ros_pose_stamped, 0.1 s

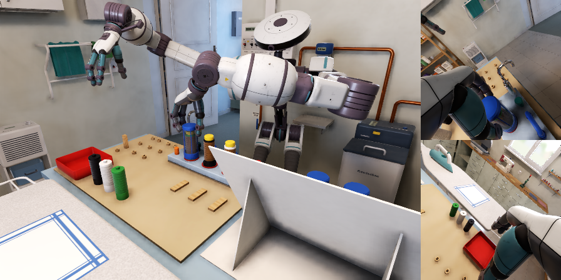R 664 -542 329, 0 0 -100, 100 0 0, 119, tips 21 -13 152, 30 130 154, 6 130 154. L 658 -221 159, 0 0 -100, 35 94 0, 63, tips 21 -16 153, 30 -99 155, 5 -100 155. Base. Camera 1444 192 479, -85 -36 -38, -38 92 -2
right_pose: {position: {x: 0.6641, y: -0.5421, z: 0.3286}, orientation: {x: 0.707, y: 0.707, z: 0.000, w: 0.000}}
right_gripper: {position: 0.1190}
right_thumb: {thumb_x: 0.0213, thumb_y: -0.0135, thumb_z: 0.1519}
right_index: {index_x: 0.0300, index_y: 0.1296, index_z: 0.1536}
right_middle: {middle_x: 0.0057, middle_y: 0.1302, middle_z: 0.1545}
left_pose: {position: {x: 0.6578, y: -0.2210, z: 0.1590}, orientation: {x: -0.177, y: -0.984, z: 0.002, w: 0.000}}
left_gripper: {position: 0.0635}
left_thumb: {thumb_x: 0.0213, thumb_y: -0.0157, thumb_z: 0.1531}
left_index: {index_x: 0.0295, index_y: -0.0995, index_z: 0.1545}
left_middle: {middle_x: 0.0054, middle_y: -0.0997, middle_z: 0.1545}
base: {forward: 0.0000, left: 0.0000, turn_left: 0.000}

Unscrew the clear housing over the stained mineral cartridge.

right_pose: {position: {x: 0.6644, y: -0.5423, z: 0.3282}, orientation: {x: 0.707, y: 0.707, z: 0.000, w: 0.000}}
right_thumb: {thumb_x: 0.0213, thumb_y: -0.0134, thumb_z: 0.1520}
right_index: {index_x: 0.0300, index_y: 0.1295, index_z: 0.1536}
left_pose: {position: {x: 0.6580, y: -0.2210, z: 0.1585}, orientation: {x: -0.176, y: -0.984, z: 0.001, w: 0.001}}
left_gripper: {position: 0.0557}
left_thumb: {thumb_x: 0.0213, thumb_y: -0.0202, thumb_z: 0.1531}
left_index: {index_x: 0.0295, index_y: -0.0950, index_z: 0.1545}
left_middle: {middle_x: 0.0054, middle_y: -0.0952, middle_z: 0.1545}
